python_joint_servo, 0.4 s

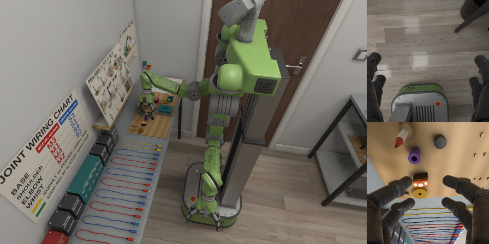R joints 1 2 42 63 149 135 -43, 531 -121 73, 0 32 -95, -100 4 1, 42, tips 18 -29 147, 18 29 147, -18 29 146, -18 -29 147. L joints 90 -26 7 127 148 106 -128, 89 490 22, 3 34 -94, 100 -9 0, 126, tips 18 74 147, 18 -74 147, -18 -74 147, -18 74 147. Torso joints 708. Base. Camera 157 902 1082, 8 -70 -71, -99 -16 4
right.servo_j([0.011, 0.027, 0.737, 1.103, 2.609, 2.351, -0.744])
right.gripper.move(0.042)
right.move_thumb(0.018, -0.029, 0.147)
right.move_index(0.018, 0.029, 0.147)
right.move_middle(-0.018, 0.029, 0.146)
right.move_ring(-0.018, -0.029, 0.147)
left.servo_j([1.568, -0.458, 0.122, 2.212, 2.585, 1.845, -2.239])
left.gripper.move(0.126)
left.move_thumb(0.018, 0.074, 0.147)
left.move_index(0.018, -0.074, 0.147)
left.move_middle(-0.018, -0.074, 0.147)
left.move_ring(-0.018, 0.074, 0.147)
torso.move(0.708)
base.move(0.000, 0.000, 0.000)

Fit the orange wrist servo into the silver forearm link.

right.servo_j([-0.003, 0.135, 0.638, 1.008, 2.695, 2.240, -0.794])
left.servo_j([1.572, -0.458, 0.122, 2.211, 2.586, 1.845, -2.242])
